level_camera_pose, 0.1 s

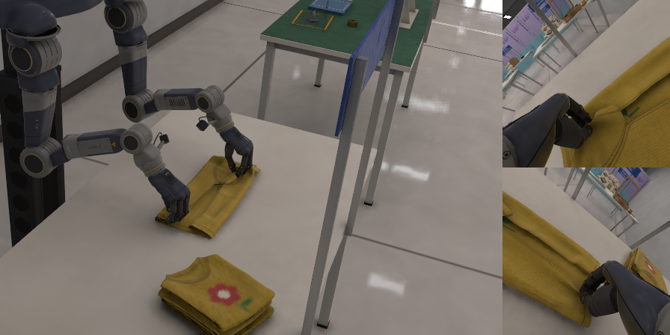R -97 1030 1489, 0 100 0, 92 0 -39, 0, tips 15 44 122, 20 56 125, 4 54 124, -13 51 121, -28 53 109. L 65 1028 1743, 0 100 0, -92 0 39, 0, tips 15 -44 122, 21 -55 126, 4 -53 124, -13 -49 122, -28 -51 109. Base. Camera 1051, 5 50 86, 99 -11 0
R476758622500600500592500461000t500500500i500500500m500500500r500500500l500500500 L516757686500600500408500539000t500500500i500500500m500500500r500500500l500500500 B500500500

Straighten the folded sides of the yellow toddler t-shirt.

R476757622t503519490i499486494m500495498r500501500 Lt504479490i498517493m500506497
